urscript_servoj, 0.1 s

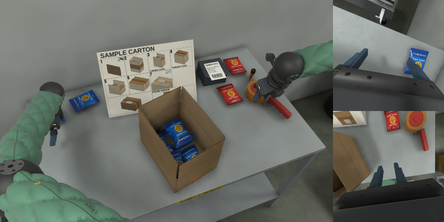R joints 90 54 -110 125 -117 69 78, 661 -217 282, 26 0 -97, -1 -100 0, 31. L joints 75 41 -104 56 -106 72 118, 934 553 108, -3 34 -94, 100 9 0, 110. Torso joints 861. Base. Camera 159 385 1110, 55 -25 -80, -39 -92 2
servoj([1.5751, 0.9413, -1.9280, 2.1735, -2.0492, 1.2121, 1.3546]) # right
rq_move(184) # right
servoj([1.3068, 0.7075, -1.8114, 0.9712, -1.8543, 1.2534, 2.0680]) # left
rq_move(0) # left
set_torso([0.861])
set_base([0.000, 0.000, 0.0000])

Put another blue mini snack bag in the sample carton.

servoj([1.5752, 0.9416, -1.9281, 2.1745, -2.0495, 1.2124, 1.3551]) # right
servoj([1.3071, 0.7082, -1.8116, 0.9730, -1.8547, 1.2539, 2.0691]) # left
set_base([0.025, 0.000, 0.0005])
